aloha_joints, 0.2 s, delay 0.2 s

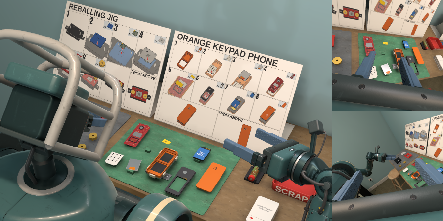R joints 21 40 28 118 -57 88 -9, 364 -255 359, 24 97 -7, 90 -25 -35, 110. L joints 10 46 -8 142 -138 71 33, 439 189 182, 76 -38 -52, -33 -92 19, 50. Torso joints 380. Camera -431 -522 1105, 67 39 -63, 49 -87 -1
[0.175, 0.794, -0.138, 2.477, -2.413, 1.237, 0.576, 0.46, 0.370, 0.694, 0.489, 2.052, -0.993, 1.532, -0.160, 1.00, 0.380]

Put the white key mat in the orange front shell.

[0.379, 0.745, -0.334, 2.387, -2.464, 1.577, 0.700, 0.46, 0.370, 0.694, 0.488, 2.051, -0.993, 1.532, -0.161, 1.00, 0.380]
